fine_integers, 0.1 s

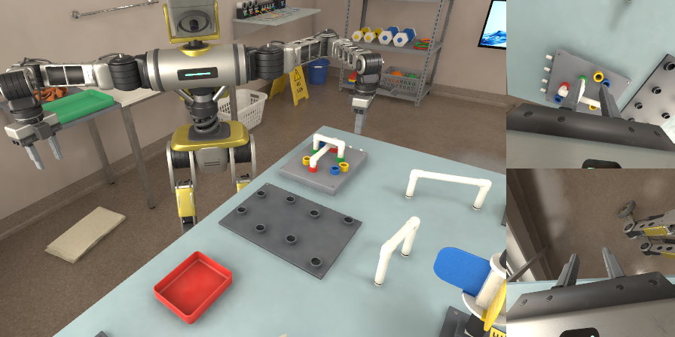R 284 -416 232, 0 0 -100, -83 56 0, 44. L 149 505 178, -1 0 -100, 83 -56 -1, 34. Base. Camera 1105 84 690, -83 5 -55, 10 99 -4
28439,-41634,23178,14689,-27741,27,4360,14943,50509,17765,-27723,-14733,122,3358,0,0,0

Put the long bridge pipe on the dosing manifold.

28434,-41640,23180,14685,-27744,26,4360,15377,51019,17665,-27724,-14730,122,3358,0,0,-3
